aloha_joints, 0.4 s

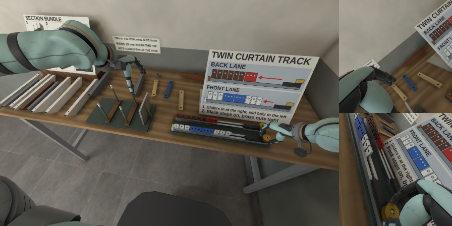R joints 47 86 -63 112 82 -36 21, 457 -313 49, 0 0 -100, 84 55 0, 23, tips 11 21 104, 19 56 105, 3 56 105. L joints 82 87 -64 129 89 -68 89, 469 203 262, 7 -22 -97, -99 8 -9, 81, tips 13 10 103, 18 -87 105, 4 -89 105. Torso joints 269. Base. Head 12 46. Camera 122 15 551, 61 14 -78, 20 -98 -2
[1.433, 1.521, -1.113, 2.248, 1.556, -1.186, 1.547, 1.00, 0.013, 0.010, 0.103, 0.018, -0.087, 0.105, 0.004, -0.089, 0.105, 0.816, 1.495, -1.101, 1.960, 1.434, -0.622, 0.368, 0.28, 0.011, 0.021, 0.104, 0.019, 0.056, 0.105, 0.003, 0.056, 0.105, 0.269, 0.000, 0.000, 0.000, 0.201, 0.800]

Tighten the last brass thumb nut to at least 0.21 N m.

[1.432, 1.523, -1.113, 2.249, 1.556, -1.185, 1.547, 1.00, 0.013, 0.010, 0.104, 0.018, -0.089, 0.105, 0.004, -0.090, 0.105, 0.811, 1.496, -1.095, 1.970, 1.395, -0.632, 0.433, 0.10, 0.021, 0.051, 0.092, 0.017, 0.036, 0.098, 0.004, 0.047, 0.101, 0.269, 0.000, 0.000, 0.000, 0.204, 0.799]
